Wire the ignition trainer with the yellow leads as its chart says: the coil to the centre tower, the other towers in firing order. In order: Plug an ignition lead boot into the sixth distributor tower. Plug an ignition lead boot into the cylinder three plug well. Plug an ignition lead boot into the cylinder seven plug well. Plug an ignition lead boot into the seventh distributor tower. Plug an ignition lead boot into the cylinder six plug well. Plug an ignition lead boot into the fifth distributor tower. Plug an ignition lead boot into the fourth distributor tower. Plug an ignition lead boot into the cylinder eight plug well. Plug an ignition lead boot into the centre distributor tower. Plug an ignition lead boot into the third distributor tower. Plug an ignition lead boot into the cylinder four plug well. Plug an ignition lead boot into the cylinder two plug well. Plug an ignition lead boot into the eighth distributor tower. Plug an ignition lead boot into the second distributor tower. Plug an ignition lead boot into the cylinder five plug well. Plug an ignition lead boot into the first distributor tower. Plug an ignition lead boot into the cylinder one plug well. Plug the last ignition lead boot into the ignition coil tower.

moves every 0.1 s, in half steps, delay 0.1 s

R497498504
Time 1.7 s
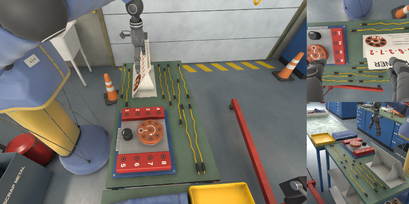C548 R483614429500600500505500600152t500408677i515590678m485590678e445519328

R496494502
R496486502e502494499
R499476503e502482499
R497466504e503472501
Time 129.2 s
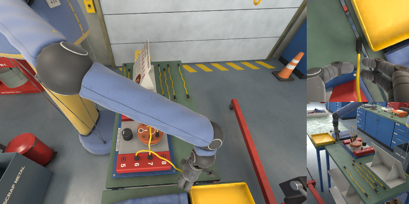C548 R539689299492600503458500409014t500480659i515517660m485516660e451549322

Rt500504500i500495500m500495500
Rt500504500i500495500m500495500
Rt500504500i500495500m500495500
Rt500504500i500495500m500495500
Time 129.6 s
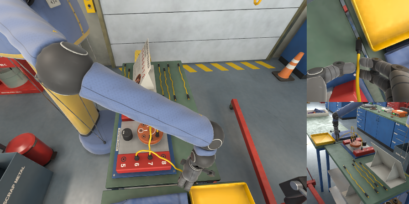C548 R539689299492600503458500409004t500484659i515511660m485511660e451549322

Rt500504500i500495500m500495500
Rt500505500i500494500m500495500
Rt500501499i500493499m500495500
Rt500503498i500497498m500498499
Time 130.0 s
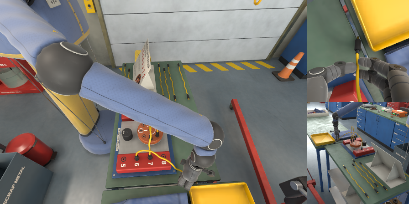C548 R539689299492600503458500409000t500486660i515509662m485507661e451549322

Rt500507496i500494496m500495497
Rt500510495i500493495m500494496
R496492505t500510494i500492495m500493496
R496486505
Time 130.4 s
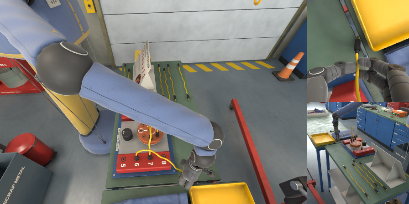C548 R539689299492600503458500409000t500486660i515508661m485506661e451549322

R496478506
R497472511
R498472521500496500500
R500478534500490500500
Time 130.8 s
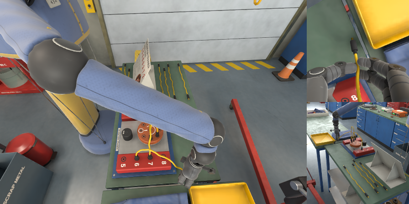C548 R539685300493600503459500409000t500487659i515508661m485506660e450546320

R501486545500486500500
R502492548500484500500
R503498546500484500500
R501504538500488500500
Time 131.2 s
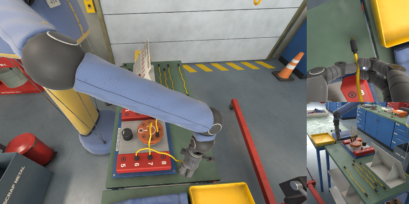C548 R540683309493600502469500405000t500487659i515508661m485506660e450542320

R498510526500492500500
R497514515
R499512507502498499500
R499506503
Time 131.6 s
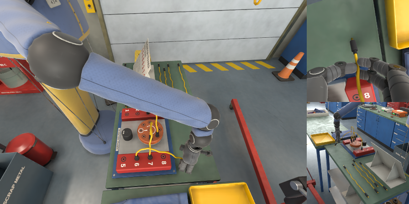C548 R540687314492600502474500403000t500487659i515508661m485506660e451543321

R496500502500500500500
hold
R497496504
hold
hold
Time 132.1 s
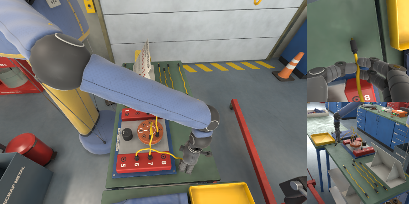C548 R540687314492600502475500403000t500487659i515508661m485506660e452544322

R498492510500496500500
R498486519500488500500
R496482531500480500500e506496508
R493482547498474501500e504494507
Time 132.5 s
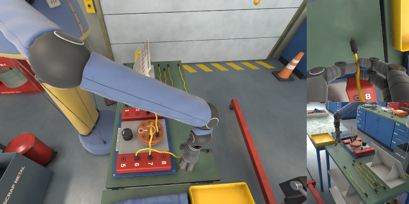C548 R540686316492600502481500402000t500487659i515508661m485506660e452543322

R487486563498468501500
R483490572500466500500
R484494569500468500500
R482504561500474500500
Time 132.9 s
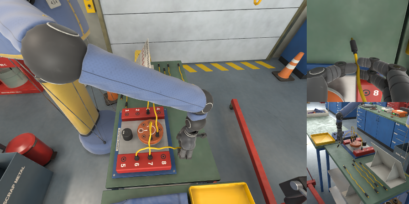C548 R538684330492600499505499400000t500487659i515508661m485506660e452539321

R484510547501484502500
R487512531501492502500
R490510521
R494506514502500499500
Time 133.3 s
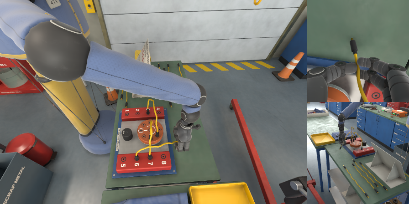C548 R535687339492600498516500401000t500487659i515508661m485506660e453538322

hold
hold
hold
hold
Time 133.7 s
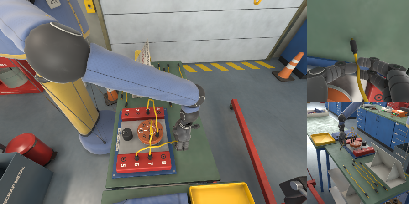C548 R535688340492600499516500401000t500487659i515508661m485506660e453539322

Rt500507496i500495497m500496497
Rt500499498i500504499m500505499
Rt500490500i500513500m500515500
R496496502t500487501i500516500m500518500
Rt500488501i500514500m500515500
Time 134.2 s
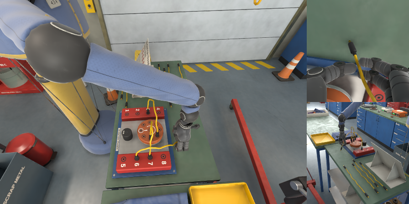C548 R535688340492600499516500401008t500483658i515514660m485513660e452539322

Rt500494500i500507500m500508500
hold
hold
hold
Rt500501500
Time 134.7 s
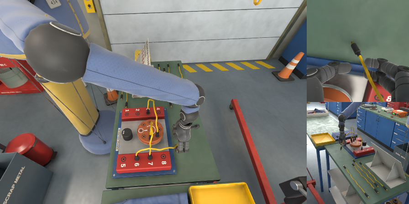C548 R534688340492600499516500401027t500474658i515524660m485524660e452539322

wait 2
R499492503
R502484504
R507464505497504499500
R513438507497510499500
R515428508497530499500
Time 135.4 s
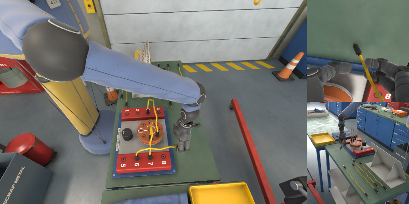C548 R535684340492600498515500401027t500475658i515524660m485524660e452537322

R514436511495558498500
R511454512492580497500
R507470514491590496500
R503482514492594493500
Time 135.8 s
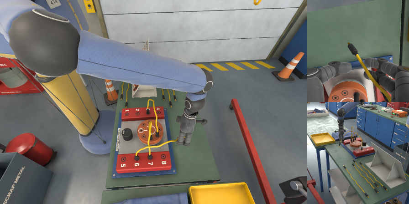C548 R539671342494600498475496403027t500475658i515524660m485524660e451533320

R499488512494592492500e495522494
R500488509495594494500m500499500
R498488510496596493500
R499492512496594493500
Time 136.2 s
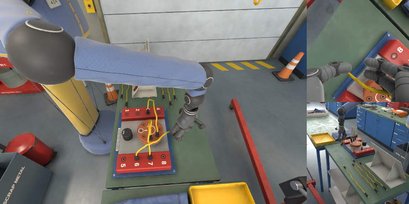C548 R540668344496600496417495445027t500475658i515524660m485524660e448537318

R500494509498594492500
R498496510498594492500
R497496508500594491500e490524494
R497498508502592490500m500501500
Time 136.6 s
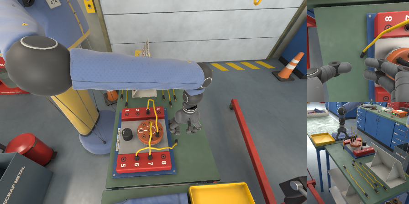C548 R540667345500600496401500516026t500475658i515524660m485524660e445543315

R499496507502594490500
R498498510503594492500
R498498510503580492500
R498498505503542496500
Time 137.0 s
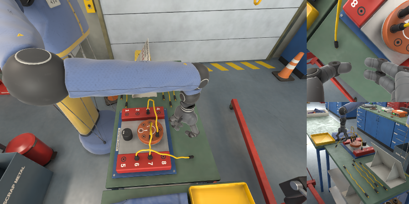C548 R540667347504600496437505577027t500475658i515524660m485524660e441548313

R499496503
hold
hold
R496490502501506497500
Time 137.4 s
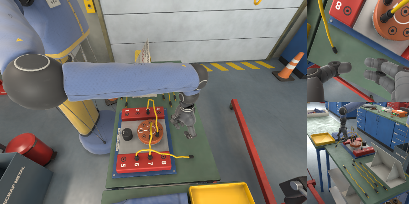C548 R540668347505600497452505588027t500475658i515524660m485524660e440550312

R496482500502518495500
R496476497504542491500
R499474494510570488500e468508478
R500480487515588486500e459516474
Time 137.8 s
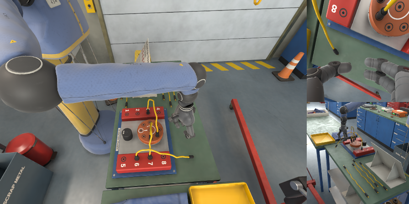C548 R540665346508600497468505595027t500475658i515524660m485525660e437551309

R504490482520596485500e455526474
R507504474523602488500e460534480
R510510468522602491500e469536487
R515520468520602492500e479536495
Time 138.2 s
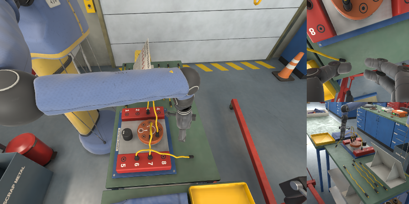C548 R542663342517598502540491591027t500475658i515524660m485525660e428555304

R515528468520602494500
R514530470518604495500
R510532472517604494500
R509534473519604493500
